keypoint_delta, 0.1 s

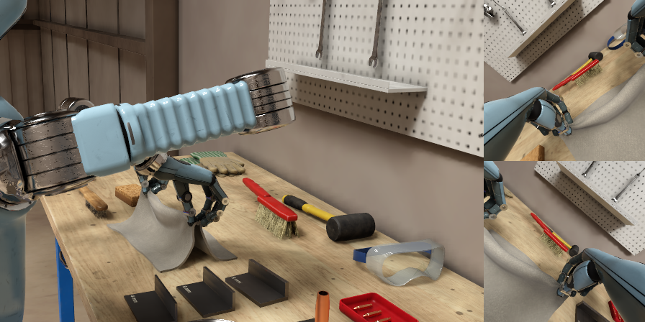R -79 404 1158, 0 100 0, 85 0 52, 1, tips 16 78 127, 24 95 127, 6 96 127, -11 90 122, -28 93 106. L -204 405 1368, 0 100 0, -86 0 -52, 0, tips 16 -79 127, 26 -95 127, 6 -96 127, -11 -90 122, -27 -92 106. Camera 498, 1 24 97, 100 -2 0

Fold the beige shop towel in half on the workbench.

R513466526504500501495500499t502520491i498488497m500494499r500501500l500500500 L498465509503501500494501498t502481492i497511497m500507498r500500500l500500500
